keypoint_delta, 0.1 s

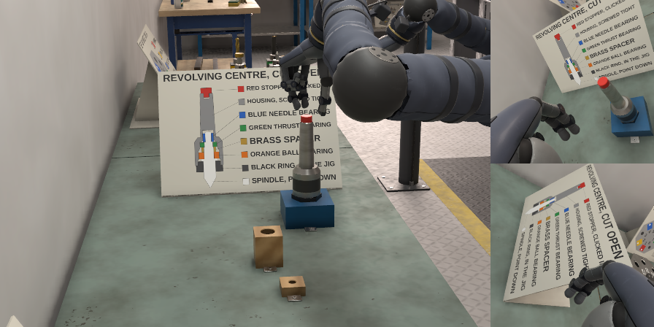R 278 391 1725, 0 100 0, -92 0 38, 47, tips 15 16 124, 24 78 126, 6 78 125, -10 40 66, -21 39 59. L 111 326 1349, 0 100 0, 54 0 -84, 47, tips 15 -16 124, 24 -77 125, 6 -78 125, -10 -40 66, -22 -39 59. Base. Camera 609, -1 31 95, 100 3 0

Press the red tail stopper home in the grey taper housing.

done
